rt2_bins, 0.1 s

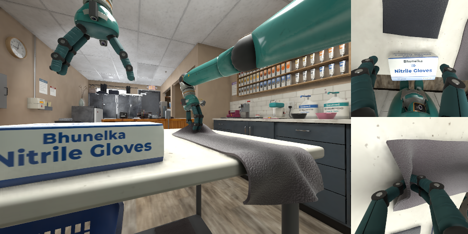R 626 -282 884, -30 -4 -95, -95 -12 31, 1, tips 0 -11 147, 12 6 147, -12 9 147. L 504 53 1039, 0 0 -100, 0 -100 0, 126, tips 0 75 145, 12 -74 147, -12 -74 147. Head -20 0. Camera 173 -30 926, 94 -33 0, -33 -94 0

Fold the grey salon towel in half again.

0 139 128 128 128 116 128 255 128 128 128 128 128 128 128 128 128 128 128 128 128 128 128 0 128 128 128 128 128 128 128 128 128 128 128
